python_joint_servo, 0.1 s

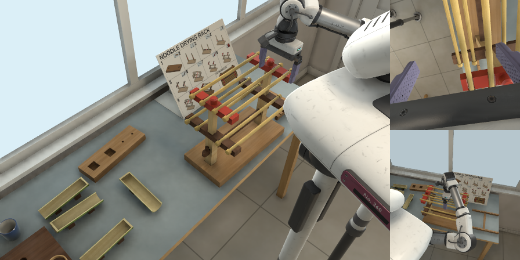R joints 81 110 -55 121 -51 105 -54, 547 -63 401, -1 4 -100, 96 29 0, 110. Torso joints 680. Base. Camera -159 610 1100, 61 -32 -72, -47 -88 0
arm.servo_j([1.421, 1.928, -0.964, 2.120, -0.891, 1.825, -0.951])
arm.gripper.move(0.110)
torso.move(0.680)
base.move(0.000, 0.000, 0.000)

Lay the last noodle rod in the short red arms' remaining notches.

arm.servo_j([1.425, 1.947, -0.952, 2.132, -0.902, 1.833, -0.943])
